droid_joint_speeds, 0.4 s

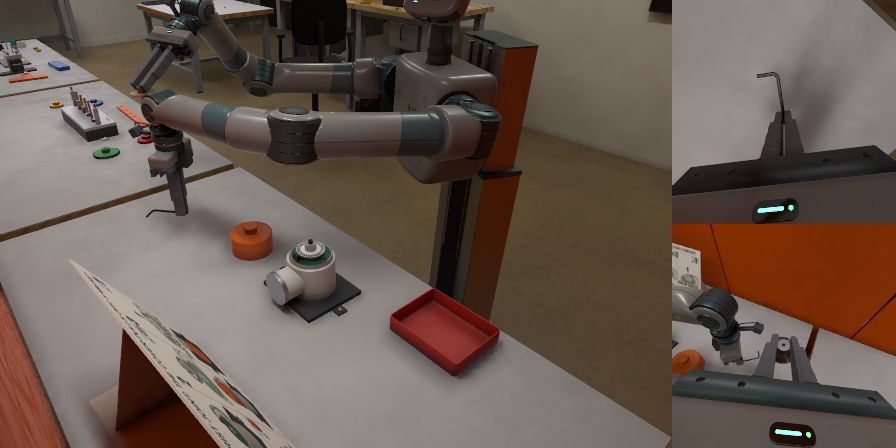R joints 83 28 -41 88 -110 79 8, 794 -103 327, 62 56 -56, 67 -74 0, 22. L joints 98 11 -95 60 -82 90 24, 744 54 57, 0 0 -100, -43 -90 0, 4. Torso joints 605. Base. Camera 666 1175 665, -23 -82 -52, -96 27 0

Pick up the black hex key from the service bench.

[0.00, 0.00, 0.00, 0.00, 0.00, 0.00, 0.00, 1.00, 0.13, -0.02, 0.05, -0.07, 0.07, 0.13, -0.03, 1.00, 0.000, 0.000, 0.000, 0.000]
